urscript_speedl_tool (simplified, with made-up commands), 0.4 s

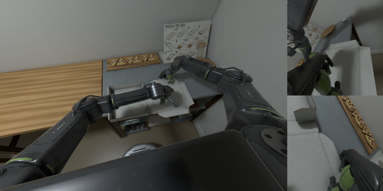R 178 607 531, 19 96 -18, -70 26 66, 30, tips 16 15 107, 16 78 108, 6 44 74, -10 40 66, -22 39 60. L 148 555 339, 5 100 4, -68 6 -73, 31, tips 16 -16 107, 16 -79 108, 6 -44 74, -10 -40 66, -21 -39 60. Base. Head -13 56. Camera 1432, 0 83 55, 100 0 0

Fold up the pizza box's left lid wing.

right: speedl(in_tool([0.000, 0.000, 0.000, 0.00, 0.00, 0.00]), a=5)
right: rq_move(173)
right: set_thumb([0.000, 0.000, 0.000])
right: set_index([0.000, 0.000, 0.000])
right: set_middle([0.000, 0.000, 0.000])
right: set_ring([0.000, 0.000, 0.000])
right: set_little([0.000, 0.000, 0.000])
left: speedl(in_tool([-0.119, -0.031, 0.081, -0.49, -0.01, -0.17]), a=5)
left: rq_move(175)
left: set_thumb([0.000, 0.000, 0.000])
left: set_index([0.000, 0.000, 0.000])
left: set_middle([0.000, 0.000, 0.000])
left: set_ring([0.000, 0.000, 0.000])
left: set_little([0.000, 0.000, 0.000])
set_base([0.000, 0.000, 0.000])
set_head([0.00, 0.00])
